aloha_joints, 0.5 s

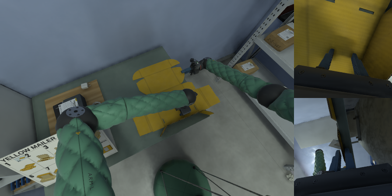R joints 35 29 -42 35 -40 91 -31, 803 -330 803, 4 100 0, 0 0 -100, 12. L joints 67 10 -114 95 63 -67 3, 560 -154 815, 0 0 -100, -100 4 0, 50. Torso joints 915. Base. Camera 393 127 1655, 37 -14 -92, -43 -90 -3
[1.174, 0.169, -1.986, 1.652, 1.092, -1.161, 0.057, 0.45, 0.602, 0.500, -0.727, 0.614, -0.694, 1.588, -0.533, 0.11, 0.915, 0.000, 0.000, 0.000]

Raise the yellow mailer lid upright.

[1.169, 0.168, -1.988, 1.646, 1.085, -1.153, 0.057, 0.45, 0.599, 0.503, -0.728, 0.625, -0.695, 1.581, -0.528, 0.00, 0.915, 0.000, 0.000, 0.000]
